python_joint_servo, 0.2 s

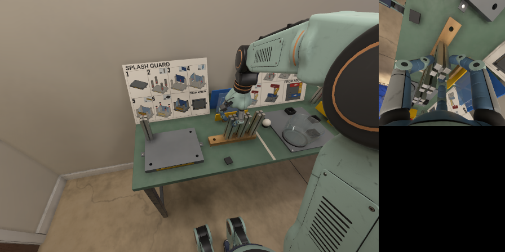R joints 10 7 98 2 64 -10, 437 -71 146, 0 0 -100, 100 0 0, 36, tips 0 -26 146, 21 12 147, -23 13 146. Torso joints 145. Base. Head -12 48. Camera 61 194 574, 65 -14 -74, -21 -98 0
arm.servo_j([0.166, 0.120, 1.708, 0.035, 1.118, -0.174])
arm.gripper.move(0.036)
arm.move_thumb(0.000, -0.026, 0.146)
arm.move_index(0.021, 0.012, 0.147)
arm.move_middle(-0.023, 0.013, 0.146)
torso.move(0.145)
base.move(0.000, 0.000, 0.000)
head.move(-0.208, 0.838)

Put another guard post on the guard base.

arm.gripper.move(0.019)
arm.move_thumb(0.000, -0.021, 0.146)
arm.move_index(0.021, 0.012, 0.146)
arm.move_middle(-0.024, 0.013, 0.146)
head.move(-0.205, 0.838)
